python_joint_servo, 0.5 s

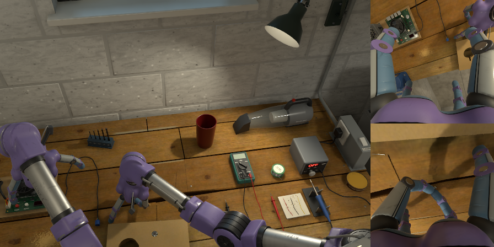R joints 53 -17 43 24 -110 44, 764 -58 881, 12 -1 -99, 99 7 12, 0, tips 0 -8 163, 123 0 174, 0 9 163, -130 0 170. L joints 85 -3 31 56 -136 138, 827 196 1199, 16 -9 -98, -15 -99 7, 195, tips 0 110 179, 110 0 179, 0 -110 179, -110 0 179. Camera 82 291 2154, 50 -45 -74, -66 -75 1
right.servo_j([0.926, -0.298, 0.749, 0.411, -1.925, 0.766])
right.gripper.move(0.000)
right.move_thumb(0.000, -0.008, 0.163)
right.move_index(0.123, 0.000, 0.174)
right.move_middle(0.000, 0.009, 0.163)
right.move_ring(-0.130, 0.000, 0.170)
left.servo_j([1.480, -0.052, 0.547, 0.972, -2.377, 2.404])
left.gripper.move(0.195)
left.move_thumb(0.000, 0.110, 0.179)
left.move_index(0.110, 0.000, 0.179)
left.move_middle(0.000, -0.110, 0.179)
left.move_ring(-0.110, 0.000, 0.179)

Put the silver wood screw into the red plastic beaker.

right.servo_j([0.932, -0.296, 0.810, 0.464, -2.021, 0.802])
right.move_thumb(0.000, -0.006, 0.161)
right.move_index(0.130, 0.000, 0.169)
right.move_middle(0.000, 0.005, 0.161)
right.move_ring(-0.132, 0.000, 0.169)
